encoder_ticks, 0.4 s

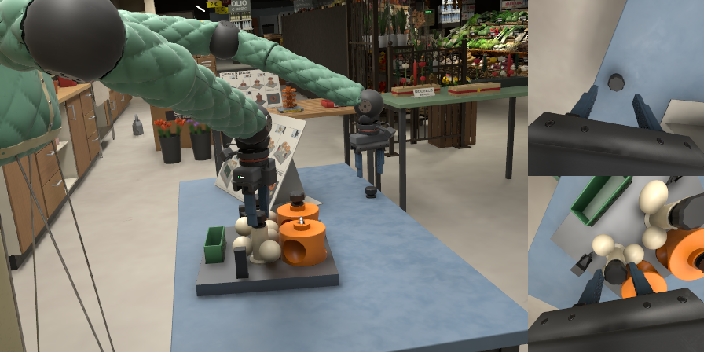R joints 87 33 -113 107 -101 67 99, 693 -68 955, 0 0 -100, 37 93 0, 45. L joints 81 37 -111 56 99 -64 -45, 970 439 903, 0 0 -100, -89 -46 0, 62. Torso joints 864. Base. Camera 870 -1137 1354, -14 95 -27, 99 12 -8
3033,2421,762,3265,895,2813,3171,45,2974,2471,784,2684,3177,1322,1542,62,864,0,0,2048

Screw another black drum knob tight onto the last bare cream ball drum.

3054,2413,735,3265,910,2790,2625,45,2974,2471,784,2684,3177,1322,1541,62,865,0,0,2048
